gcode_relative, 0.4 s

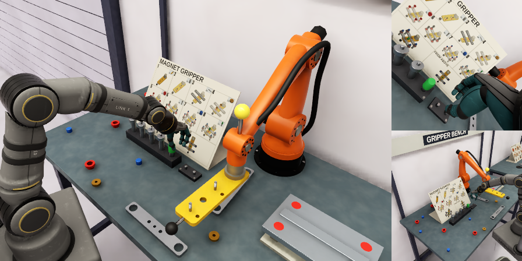R 514 111 132, 0 0 -100, 97 26 0, 23, tips 13 22 105, 18 57 105, 3 57 105. Base. Camera 146 -597 782, 42 68 -60, 86 -52 1

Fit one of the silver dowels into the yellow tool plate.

G91 G1 X17.6 Y-1.9 Z-48.3 A-0.1 B0.0 C0.7 S23.5
